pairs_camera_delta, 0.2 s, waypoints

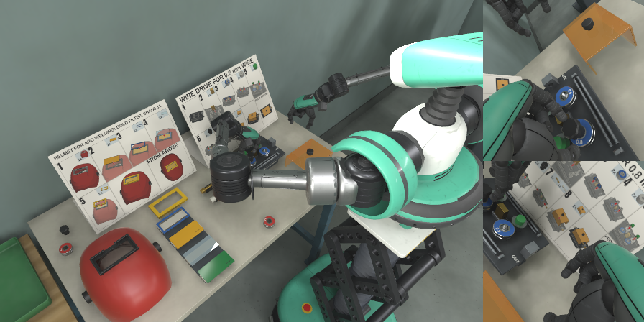R 222 -143 1332, 0 68 73, -90 -33 30, 32, tips 15 14 124, 15 79 125, 6 44 74, -10 40 66, -21 39 59. L 28 -27 1287, -1 69 72, -75 47 -47, 20, tips 15 -23 124, 15 -72 125, 6 -43 73, -10 -40 63, -22 -40 56. Base. Camera 1032, 0 -68 -73

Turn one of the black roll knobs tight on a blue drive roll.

R: position x=+0 y=+0 z=+1 rotation rx=-0.4 ry=-0.1 rz=+0.3 grip=+1 thumb thumb_x=+0 thumb_y=-1 thumb_z=+0 index index_x=+0 index_y=+0 index_z=+0 middle middle_x=+0 middle_y=-1 middle_z=-1 ring ring_x=+0 ring_y=+0 ring_z=+0 little little_x=+1 little_y=+0 little_z=-1 | L: position x=+2 y=+0 z=+0 rotation rx=+0.9 ry=-14.2 rz=-15.4 grip=+1 thumb thumb_x=+0 thumb_y=+0 thumb_z=+0 index index_x=+0 index_y=+1 index_z=+0 middle middle_x=+0 middle_y=+0 middle_z=+2 ring ring_x=+0 ring_y=+0 ring_z=+2 little little_x=+1 little_y=+0 little_z=+2 | base forward=+0 left=+0 turn_left=+0.0
